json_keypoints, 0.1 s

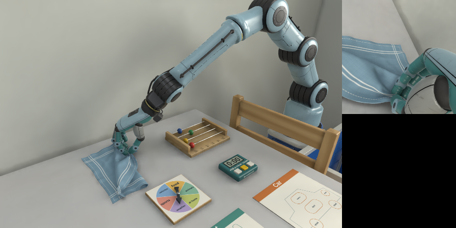R 432 832 754, 1 2 -100, 63 77 3, 1, tips 20 54 141, 24 69 146, 5 76 146, -15 78 145, -33 80 130. Camera -239 1174 1267, 71 -55 -45, -61 -79 1
{"arm": {"points": [430.1, 829.4, 874.2, 425.0, 823.6, 753.9, 438.5, 840.2, 754.5], "thumb": [19.9, 53.5, 141.2], "index": [24.3, 69.2, 146.0], "middle": [5.0, 76.2, 146.4], "ring": [-14.9, 77.9, 144.6], "little": [-33.2, 80.4, 130.2]}}

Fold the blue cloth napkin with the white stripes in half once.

{"arm": {"points": [432.2, 832.0, 869.9, 427.6, 826.3, 749.7, 440.3, 841.8, 750.2], "thumb": [20.9, 60.5, 139.2], "index": [24.3, 62.2, 145.0], "middle": [5.0, 71.2, 146.4], "ring": [-14.9, 72.9, 144.6], "little": [-32.2, 75.4, 130.2]}}
